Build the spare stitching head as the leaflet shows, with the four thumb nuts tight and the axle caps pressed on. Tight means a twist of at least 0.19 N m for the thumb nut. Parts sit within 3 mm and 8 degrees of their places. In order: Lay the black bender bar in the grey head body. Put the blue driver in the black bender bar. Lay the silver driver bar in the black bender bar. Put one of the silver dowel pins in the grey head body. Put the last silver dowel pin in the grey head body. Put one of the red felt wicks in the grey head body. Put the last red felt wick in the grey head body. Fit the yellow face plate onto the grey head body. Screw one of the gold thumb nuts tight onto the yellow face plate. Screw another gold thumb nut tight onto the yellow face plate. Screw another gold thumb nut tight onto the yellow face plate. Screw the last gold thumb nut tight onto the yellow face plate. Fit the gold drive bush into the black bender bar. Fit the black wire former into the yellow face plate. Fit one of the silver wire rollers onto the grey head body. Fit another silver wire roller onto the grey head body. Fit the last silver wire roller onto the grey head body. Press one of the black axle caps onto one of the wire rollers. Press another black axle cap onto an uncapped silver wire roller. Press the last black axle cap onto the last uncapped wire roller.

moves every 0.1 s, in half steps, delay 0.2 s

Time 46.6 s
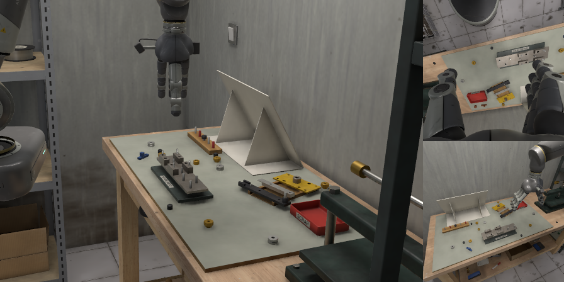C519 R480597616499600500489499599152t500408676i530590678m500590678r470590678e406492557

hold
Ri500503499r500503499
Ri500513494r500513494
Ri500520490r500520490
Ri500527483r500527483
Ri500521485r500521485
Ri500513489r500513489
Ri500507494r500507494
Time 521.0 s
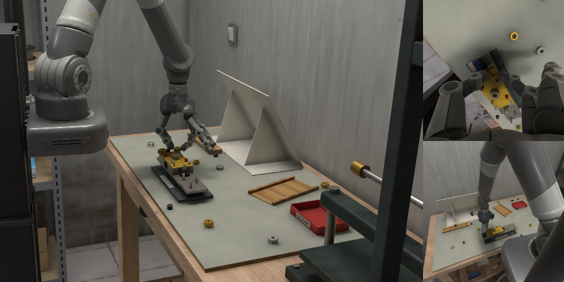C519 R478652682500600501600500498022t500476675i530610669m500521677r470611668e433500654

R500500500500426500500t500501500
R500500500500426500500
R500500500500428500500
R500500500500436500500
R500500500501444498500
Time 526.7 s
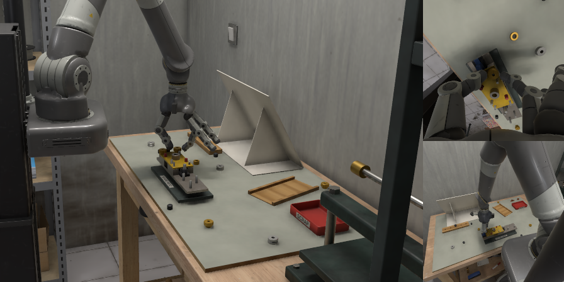C519 R478652681501600501600500493027t500474675i530624657m500524678r470619662e433501654

R500500500500424500500i500500499r500502498
R500500500500426500500t500499501
R500500500500426500500i500501499
R500498500500432500500
R501498498500442500500
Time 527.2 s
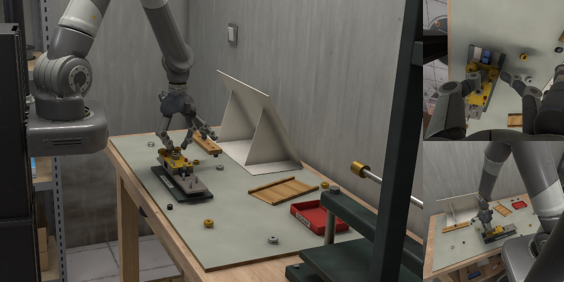C519 R479652683500600501578499562027t500473675i530623658m500524678r470624657e438500650

R501500498500458500500
R500502500500472500500
R500502500500484500500
R500502500
R500504500
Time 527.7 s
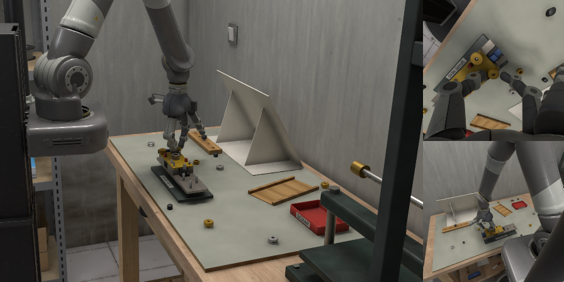C519 R479652684499600501537499593028t500473676i530625657m500524678r470625657e441500646

R500504500
hold
hold
Rt500505500m500497501
Rt500506500m500496501
Rt500506500m500495500
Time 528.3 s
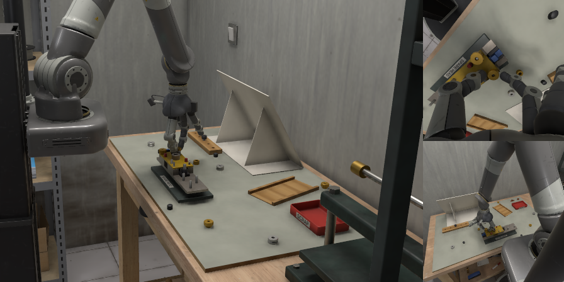C519 R479653684499600501537499593027t500474676i530625657m500524678r470625657e442500647

Rt500501500m500494500
Rt500510496i500497503m500485494r500497502
Rt500519492i500493506m500472487r500493506
Rt500523490i500493506m500467483r500493506
R500500500500504500500i500492506m500469485r500492506
R500500500500508500500i500492506m500468484r500492506
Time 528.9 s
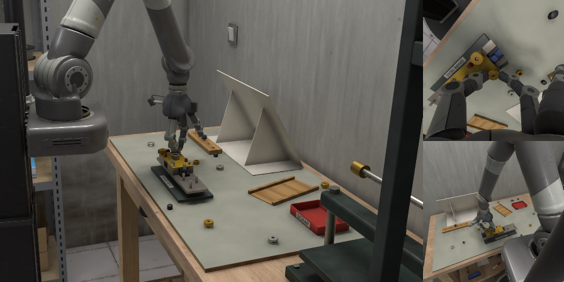C519 R479653684499600501537499593018t500478676i530620661m500519678r470620661e442500647

R500500500500510500500i500492506r500492506
R500500500500510500500t500523490i500492505r500492505
R500500500500510500500i500492505m500467484r500492505
R500498500500510500500i500492505r500492505
Ri500492505r500492505
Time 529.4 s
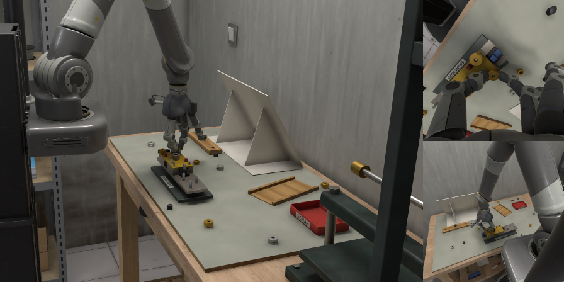C519 R479653684499600501543499590018t500478676i530610669m500519678r470609669e442500647

R500500500500504500500
R500500500500504500500
R500500500500504500500
R500500500500504500500
R500500500500504500500
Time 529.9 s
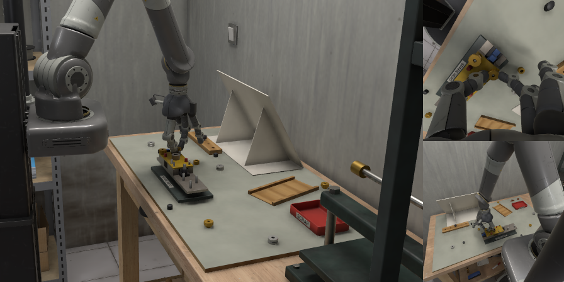C519 R480653684500600501547499588018t500478676i530600675m500519678r470599675e441500647

R500500500500504500500
R500500500500504500500
R500500500500506500500
hold
R500500500500504500500
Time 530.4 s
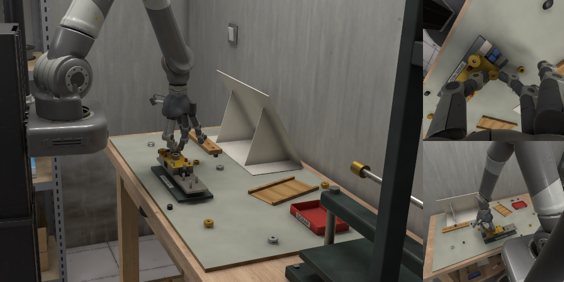C519 R480653684500600502550499586018t500478676i530599675m500519678r470599675e441500648

R500500500500504500500
R500500500500506500500
R500500500500510500500
R500500500500510500500
R500500500500510500500
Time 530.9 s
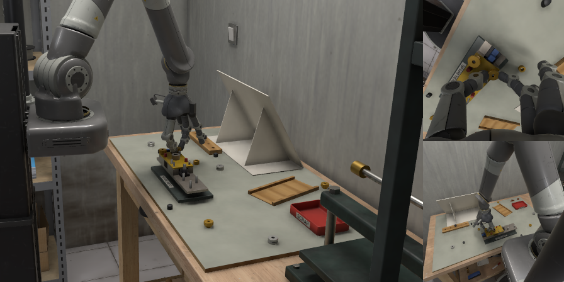C519 R480653683500600502554499584018t500478676i530599675m500519678r470599675e441500648

R499500502499510502500
R499500502499510502500
R499500502500510500500
R496500502500510500500
R498500503500510500500
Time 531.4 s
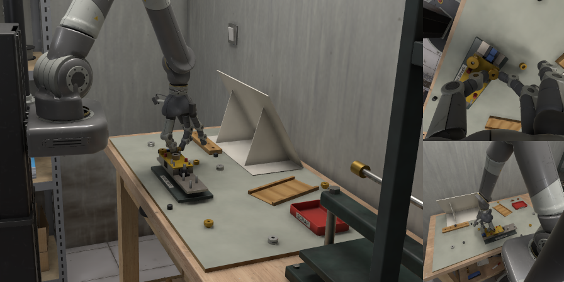C519 R480653683499600501561499579017t500478676i530599675m500519678r470599675e440500648

R498500503500510500500
R498498503500508500500
R498500503500508500500
R498500503500508500500
hold
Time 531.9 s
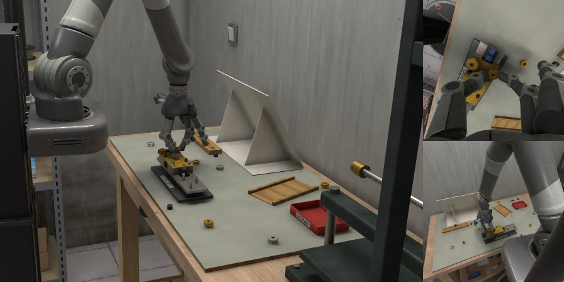C519 R480653683500600501568499573017t500478676i530599675m500519678r470599675e440500649

R498500503500504500500
R498500503500504500500
hold
R498498503500504500500
hold
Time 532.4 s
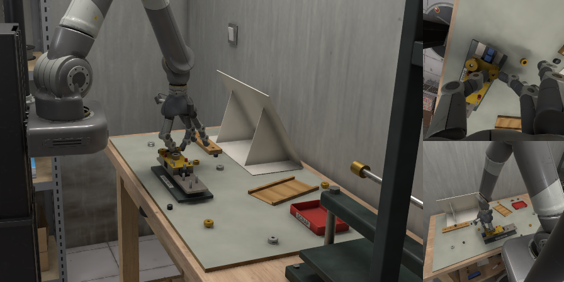C519 R480653683500600502571499571017t500478676i530599675m500519678r470599675e439500649

R498500503500504500500
R498500503500504500500
R498498503500504500500
hold
R498500503500504500500
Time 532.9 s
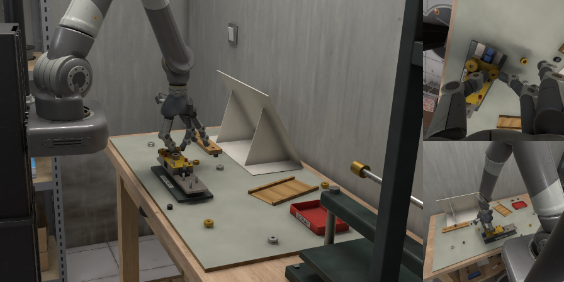C519 R480653682500600502573499569017t500478676i530599675m500519678r470599675e439500649

hold
hold
R500500500
hold
hold
hold
R500500500500500500500
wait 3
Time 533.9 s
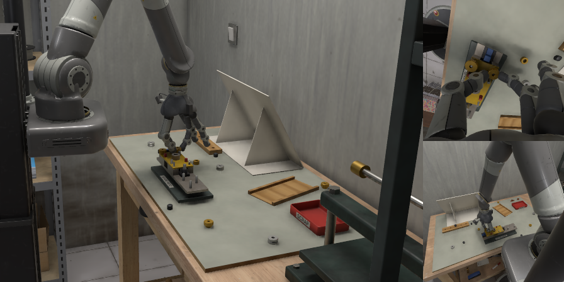C519 R480653682501600502574499568017t500478676i530599675m500519678r470599675e439500649

Rt500521491m500469485r500500499
Rt500510496m500485494
Rt500499500m500500501r500501500
Rt500498500m500501500r500501500
Rt500497500m500502500
Rm500502499
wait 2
Ri500510494m500501500r500511494
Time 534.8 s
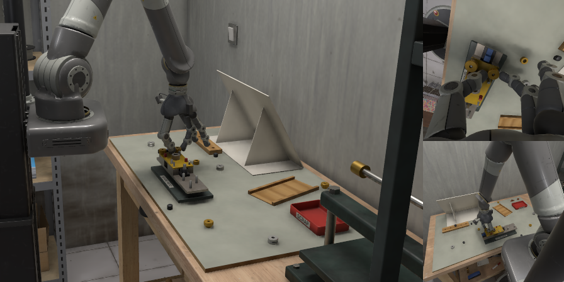C519 R480653682500600502574499567024t500475676i530599675m500522678r470599675e439500649

R499500502500496500500i500518489r500516490
R499500502500490500500i500518487r500514491
R499498502499480502500i500512491r500511492
R499498502499468502500i500509493r500510492
R500500500500460500500i500506495r500508493
R501500498501458498500t500499500i500504497
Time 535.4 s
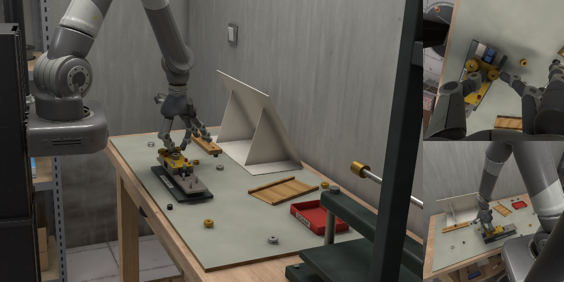C519 R479653683500600501568499573025t500475676i530618663m500523678r470616665e439500649

R500500500500464500500r500505496
R499500502500478500500i500503497
R499500502500488500500i500501499
Ri500501499
hold
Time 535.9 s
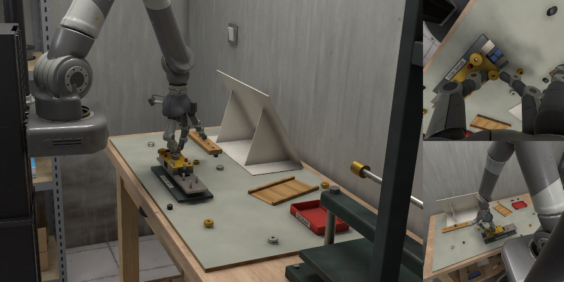C519 R479653684500600501540499592026t500474676i530624658m500523678r470623658e442500647

hold
Rt500505500m500496500
hold
Rt500505500m500496500
Rt500505498i500499501m500492497r500499501
Rt500515494i500495505m500476490r500496504
Rt500524489i500493506m500463481r500493506
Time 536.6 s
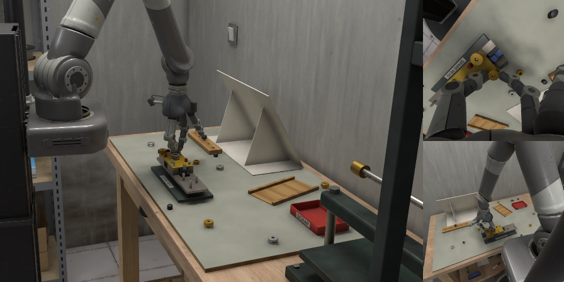C519 R479653684500600501538499592020t500477676i530625657m500521678r470625657e442500647

R500500500500502500500t500526488i500492507m500461479r500491507
R500500500500504500500t500527487i500491507m500460478r500491507
R500498500500508500500i500493505r500494504
R500498500500510500500i500494504r500497502
R500500500500510500500i500496503
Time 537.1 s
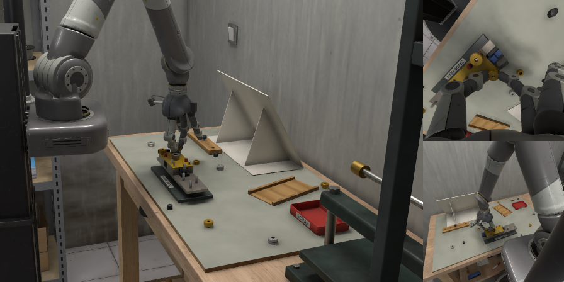C519 R479653684500600501541499591017t500478675i530612667m500519677r470609670e442500647

R500498500500508500500i500495503
R500498500500508500500
R500498500500510500500i500498501r500502498
R500498500500510500500i500497501
R500498500500508500500
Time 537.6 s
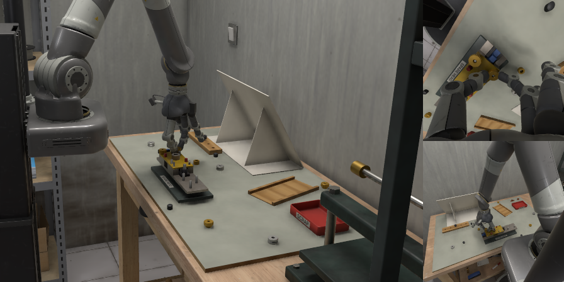C519 R479653684500600501548499587017t500479675i530605672m500519677r470605672e441500647

Ri500496502
R500498500500504500500i500494503
R500498500500506500500
hold
R500498500500504500500i500497501
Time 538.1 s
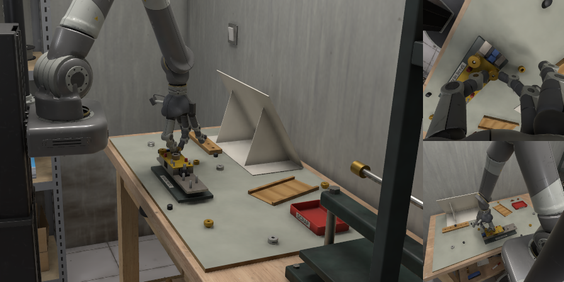C519 R479653684500600502552499585017t500479675i530599674m500519677r470602674e441500647

hold
R500498500499504502500
R500500500499506502500
hold
R500498500500504500500
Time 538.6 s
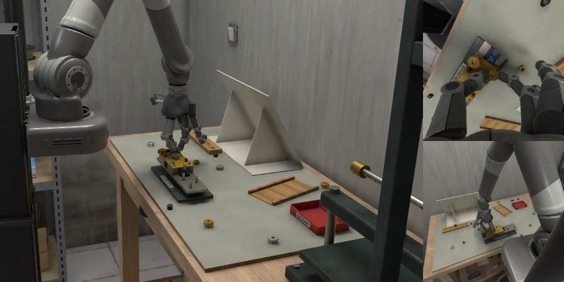C519 R479653684499600501554499584017t500479675i530595676m500519677r470602674e441500648

R500498500500504500500
R500500500500504500500
R500498500500506500500
hold
R500500500500504500500
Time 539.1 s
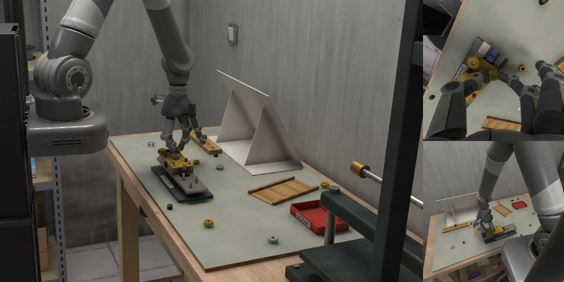C519 R479653683499600502557499582017t500479675i530595676m500519677r470602674e441500648

R500500500500504500500
R500498500500506500500
hold
R500500500500504500500
R500500500500506500500
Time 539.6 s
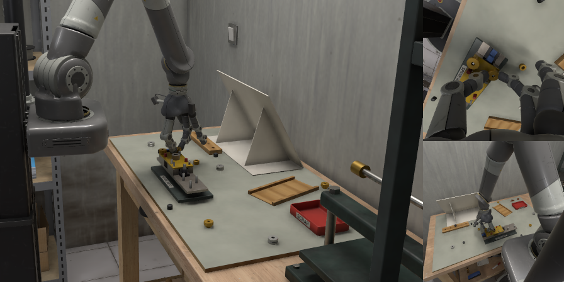C519 R479653683500600502559499581017t500479675i530595676m500519677r470602674e441500648

hold
R500498500500504500500
R500500500500500500500
hold
hold
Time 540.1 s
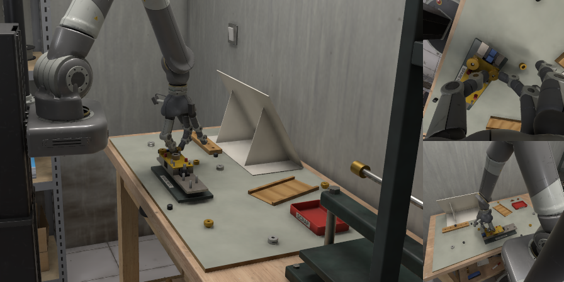C519 R479653683500600502560498580017t500479675i530595676m500519677r470602674e441500648

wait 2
R500500500500506500500
R500500500500508500500
R500500500500508500500
R500500500500510500500
R500500500500510500500
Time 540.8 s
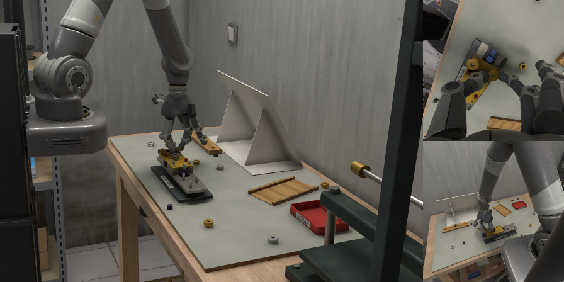C519 R479653683500600502563498578017t500479675i530595676m500519677r470602674e440500648

R500500500500510500500
hold
R500500500499504502500
R500500500499506502500
hold
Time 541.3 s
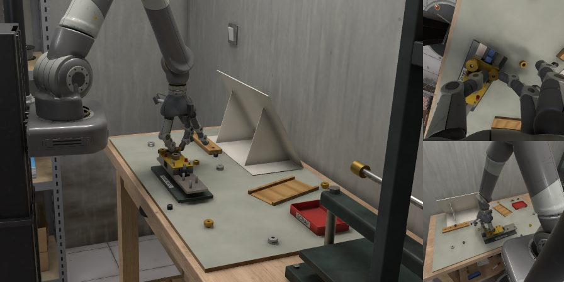C519 R479653683500600502567498574017t500479675i530595676m500519677r470602674e440500648

R500500500500504500500
R500500500500500500500
hold
hold
hold
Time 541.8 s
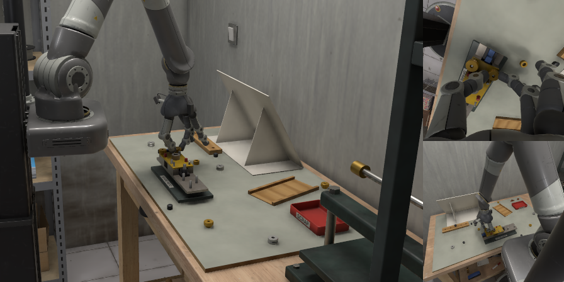C519 R479653683500600502568499573017t500479675i530595676m500519677r470602674e440500648

hold
Rt500525489i500499500m500462480r500506497
Rt500513495m500480492r500503498
Rt500499500i500501500m500499500r500499500
Rt500498500i500501500m500501500r500496503
Rt500498500m500502500r500499501
Rt500498500m500502500
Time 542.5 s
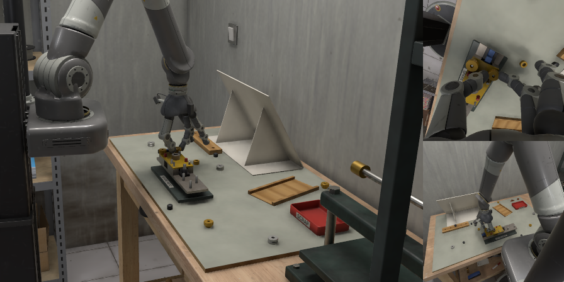C519 R479653683500600502568499574019t500478675i530595676m500520678r470604673e440500648

Ri500503498m500502500r500502499
Rt500498500i500505497r500503498
Rt500499500i500508496r500505497
R500496500
R500488500
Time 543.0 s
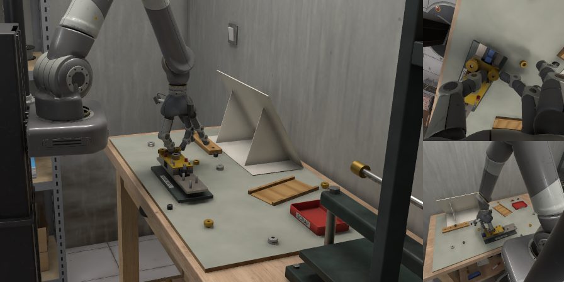C519 R479653683499600502568499573026t500474675i530599674m500523678r470604673e440500649

R501476498i500510494m500501500r500509494
R501464498t500499500i500514491r500507495
R504456482i500515490r500513490
R508456461i500512491r500510492
R512468436500498500500i500507494r500506495
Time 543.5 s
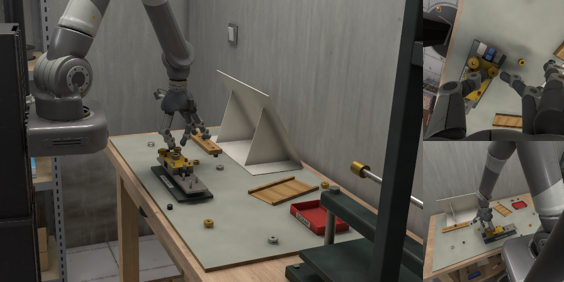C519 R480647683500600502568499573027t500474676i530614666m500524678r470612668e436496643

R517486417i500503497r500505496
R519500408499498502500i500504496r500505496
R517504404499498502500r500508493
R517504404r500505496
R519504405498498499500
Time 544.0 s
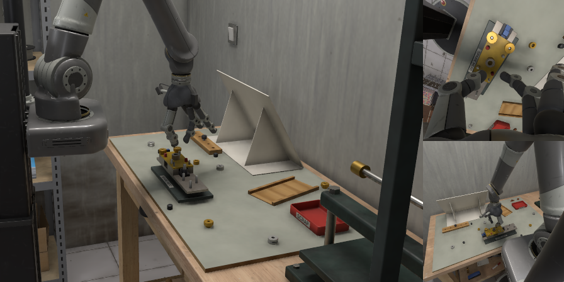C519 R484642662499600502567499574028t500473676i530621661m500524678r470621660e434492630

R520504404
R520504404499498502500
R520502404499498502500
R520502404498498499500
R520506404498498499500
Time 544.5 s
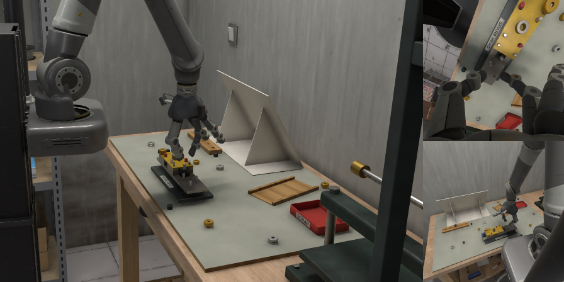C519 R489643635499600503565499576028t500473676i530621660m500524678r470625657e436491621

R521510405
R525518407
R529526411498498499500
R531532415
R530536417
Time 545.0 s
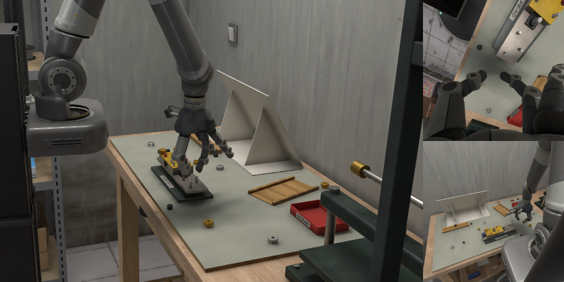C519 R496646608499600503564498577028t500473676i530621660m500524678r470625657e445494613

R527538424
R525540436
R517542455
R507544478
R502536494
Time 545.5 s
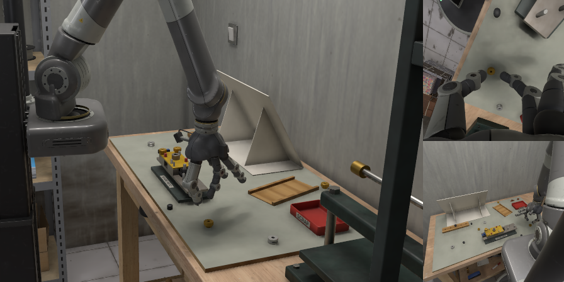C519 R503655589499600503564499577028t500473676i530621660m500524678r470625657e457500604

R500524500
R500512500
hold
hold
Rt500499500m500501500
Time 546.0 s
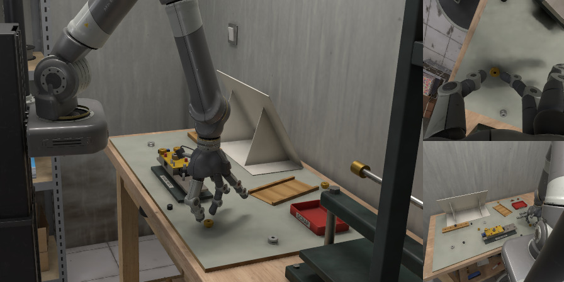C519 R504664586500600502564499577028t500473676i530621660m500524678r470625657e464506600

R502502501t500495500m500505500
R503506500
R504508501
R504508501
R504506501
R504508501
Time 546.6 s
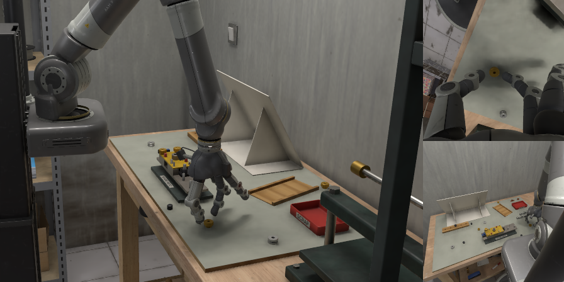C519 R505665586500600502564499577037t500469676i530621660m500529678r470625657e466507600

R503508500e511508506
R501510498
R500510500
R500508500
R500508500
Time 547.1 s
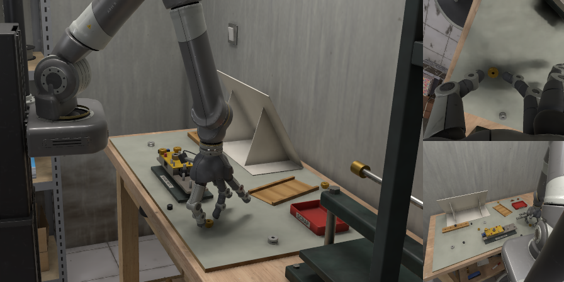C519 R505668586500600502564499577037t500468676i530621660m500529678r470625657e468509600

R500508500
R500506500
hold
R500502500
hold
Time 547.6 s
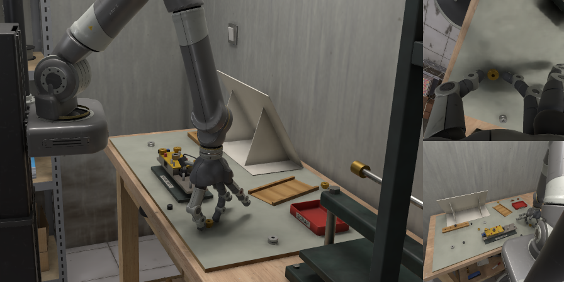C519 R506670586500600502564499577037t500468676i530621660m500529678r470625657e470510600

R500502500
R500502500
R500500500
hold
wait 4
Rt500501501i500504497m500499500
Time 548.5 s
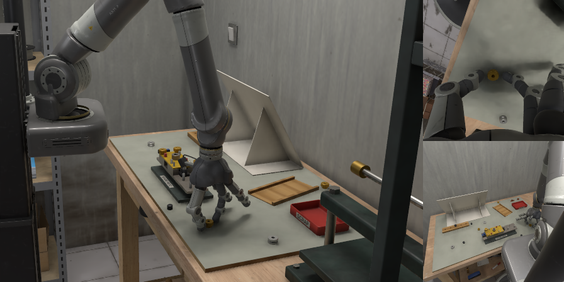C519 R506670586500600502564499577037t500469675i530621660m500529678r470625657e470510600

Rt500509500m500490500
Rt500501500m500497500
Rt500506499i500498501m500492498r500496503
Rt500509497i500493506m500487495r500493506
Rt500511497i500492506m500486495r500493506
Ri500492506r500492506
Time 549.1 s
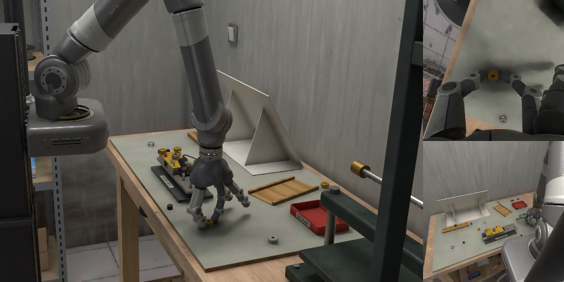C519 R506670586500600502564499577021t500475675i530621660m500520676r470621660e470510600

Ri500492506m500490497r500492506
Ri500492505m500489497r500492506
Ri500492505r500492505
Ri500492505r500492505
Rt500508498i500492505m500488496r500493504
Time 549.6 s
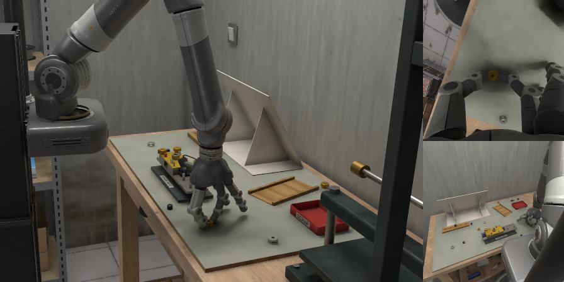C519 R506670586500600502564499577019t500476675i530609668m500519677r470611668e470510600

Ri500492505r500493504
Ri500492504
R500496500
R500488500r500497501
R500476500i500498501
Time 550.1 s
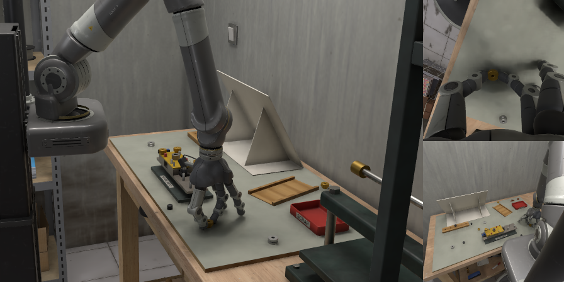C519 R506670586500600502564499577019t500476675i530597675m500519677r470600674e470510600

R499464502r500497501
R497450508r500497501
R492440517
R487442533
R480452551
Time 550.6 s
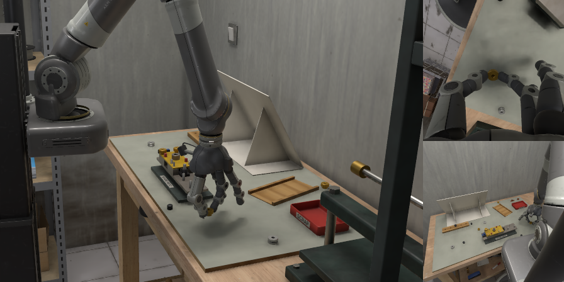C519 R505658588500600502564498577019t500477675i530595676m500519677r470595676e460502604

R476462560
R475468564
R475468564
R475468564
R474474566
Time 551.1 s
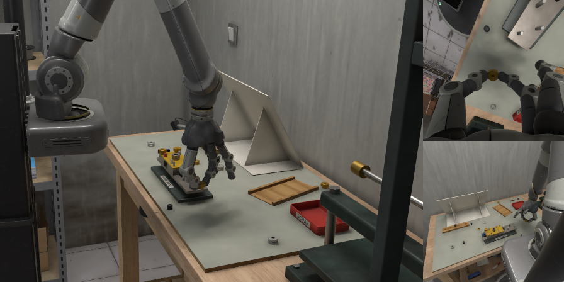C519 R498647604500600502564498577019t500477675i530595676m500519677r470595676e446494613

R474482569
R473490573
R473494573
R472498572
R473500573
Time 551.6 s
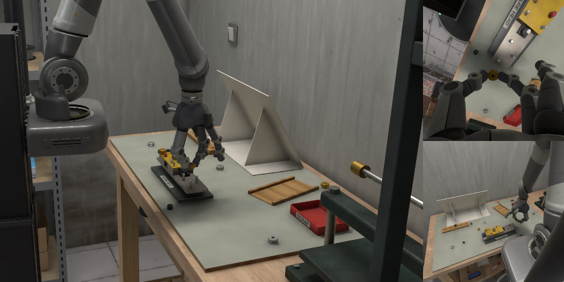C519 R492642622500600502564499577019t500477675i530595676m500519677r470595676e437491618

R473500573
R473500573
R474500571502500501500
R475504567
R480512551
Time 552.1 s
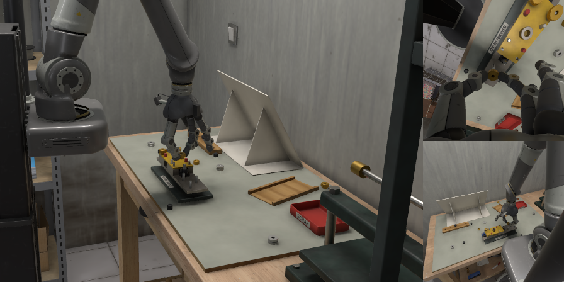C519 R484642642500600501564499577019t500477675i530595676m500519677r470595676e433490623

R487522533
R495524516
R499518504
R500510500
hold
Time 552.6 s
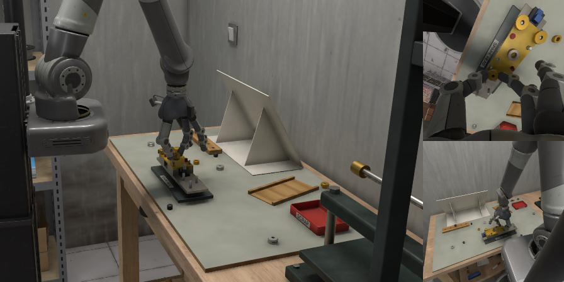C519 R480648653499600502564499577019t500477675i530595676m500519677r470595676e436493630

hold
hold
R498500499
R496500499
R496502499
R497504498
